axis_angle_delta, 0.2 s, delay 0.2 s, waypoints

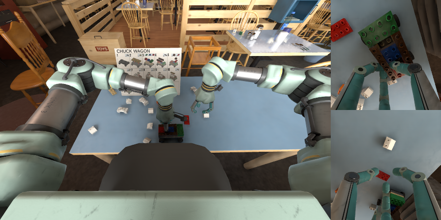R 475 -187 814, 0 0 -100, -100 5 0, 37, tips 0 -27 147, 23 13 146, -23 14 146. L 397 -3 775, -3 -2 -100, -100 -4 3, 9, tips 0 15 145, 6 -10 143, -5 -10 144. Base. Head 0 52. Camera 98 -1 1285, 62 0 -78, 0 -100 0

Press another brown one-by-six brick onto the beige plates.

right position: 0.1 -0.1 0.0; rotation: -0.82 -0.43 -0.38 0.2; gripper: 3.7; thumb: 0.0 0.0 0.0; index: 0.0 0.1 0.0; middle: 0.0 0.0 0.0
left position: 0.1 0.2 -0.8; rotation: 0.95 -0.03 -0.31 0.2; gripper: 0.0; thumb: 0.0 -1.4 -0.5; index: -0.8 1.1 -0.6; middle: 0.9 1.2 -0.7
base: 0.0 0.0 0.0
head: 0.1 0.0
